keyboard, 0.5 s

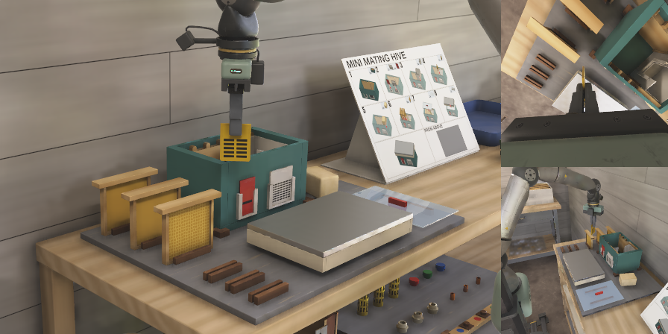R -16 330 1274, 0 100 0, 1 0 100, 2. Base. Camera 554, 1 30 95, 100 -3 0

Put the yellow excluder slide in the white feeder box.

> d10 r4 w91 e20 x2
